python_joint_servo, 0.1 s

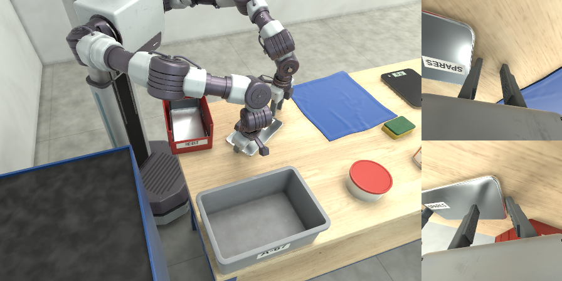R joints 100 16 -119 59 -68 43 151, 583 -121 16, -23 30 -93, -28 -93 -24, 56. L joints 103 5 -127 59 -64 29 -45, 629 103 2, 0 0 -100, 22 98 0, 36. Torso joints 704. Camera 794 -774 804, -30 59 -75, 89 46 0
right.servo_j([1.747, 0.279, -2.071, 1.031, -1.193, 0.753, 2.629])
right.gripper.move(0.056)
left.servo_j([1.797, 0.080, -2.216, 1.034, -1.119, 0.503, -0.792])
left.gripper.move(0.036)
torso.move(0.704)

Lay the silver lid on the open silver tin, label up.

right.servo_j([1.745, 0.264, -2.071, 1.017, -1.194, 0.757, 2.632])
left.servo_j([1.795, 0.071, -2.211, 1.033, -1.122, 0.501, -0.782])
